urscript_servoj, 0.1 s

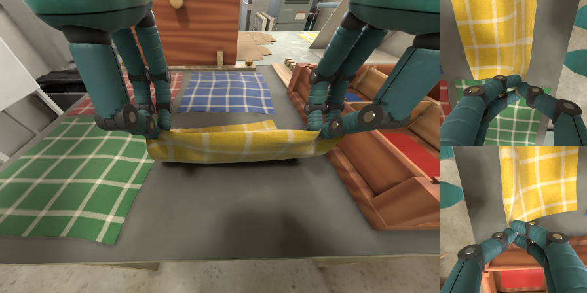R joints 106 60 -96 134 -91 68 -86, 316 -125 111, 0 0 -100, 100 2 0, 0, tips 0 -5 145, 12 5 146, -12 7 147. L joints 102 51 -89 128 -91 74 -80, 322 77 111, 0 0 -100, -100 -2 0, 0, tips 0 13 143, 12 2 144, -12 3 144. Torso joints 469. Base. Head 0 48. Camera 186 0 218, 67 0 -74, 0 -100 0
servoj([1.8483, 1.0413, -1.6841, 2.3325, -1.5883, 1.1945, -1.5055]) # right
rq_move(255) # right
set_thumb([0.000, -0.005, 0.145]) # right
set_index([0.012, 0.005, 0.146]) # right
set_middle([-0.012, 0.007, 0.147]) # right
servoj([1.7830, 0.8833, -1.5570, 2.2405, -1.5900, 1.2888, -1.3988]) # left
rq_move(255) # left
set_thumb([0.000, 0.013, 0.143]) # left
set_index([0.012, 0.002, 0.144]) # left
set_middle([-0.012, 0.003, 0.144]) # left
set_torso([0.469])
set_base([0.000, 0.000, 0.0000])
set_head([-0.0008, 0.8367])

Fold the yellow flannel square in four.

servoj([1.8483, 1.0412, -1.6838, 2.3356, -1.5891, 1.1948, -1.5032]) # right
set_thumb([0.000, 0.020, 0.131]) # right
set_index([0.012, -0.013, 0.137]) # right
set_middle([-0.012, -0.013, 0.136]) # right
servoj([1.7834, 0.8815, -1.5563, 2.2440, -1.5904, 1.2894, -1.3937]) # left
set_thumb([0.000, -0.004, 0.135]) # left
set_index([0.012, 0.016, 0.136]) # left
set_middle([-0.012, 0.016, 0.137]) # left
set_base([0.000, 0.000, -0.0003])
